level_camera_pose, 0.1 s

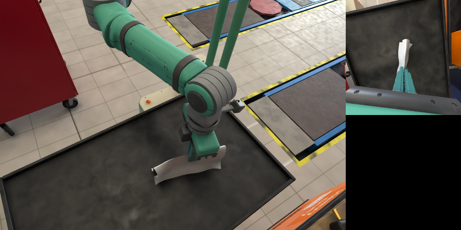R 86 579 276, 0 100 0, 23 0 -97, 2. Camera 1583, 5 81 58, 100 -6 0
R521645319500600500523500403002

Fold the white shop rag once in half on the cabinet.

R522645319500600500523500403003
